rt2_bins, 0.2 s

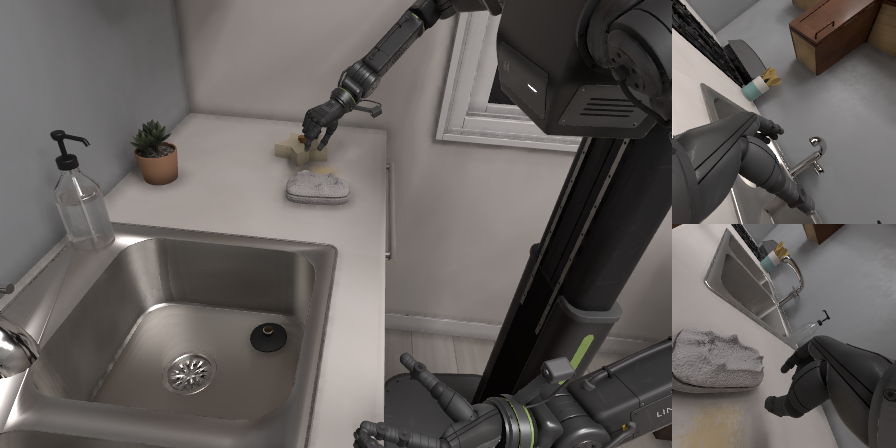R 440 -298 1011, 35 9 -93, 61 74 30, 23, tips 12 15 105, 12 64 106, 5 36 62, -8 34 55, -18 33 50. L 346 409 1073, 84 -51 17, -52 -86 -3, 81, tips 13 10 103, 18 -89 104, 3 -89 105, -11 -90 102, -24 -88 86. Base. Camera 427 674 1472, -4 -82 -58, -100 2 5

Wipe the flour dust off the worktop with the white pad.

0 125 138 129 112 123 153 182 128 128 128 128 128 128 128 128 128 128 128 128 128 128 128 128 128 128 128 128 128 0 128 128 128 128 128 128 128 128 128 128 128 128 128 128 128 128 128 128
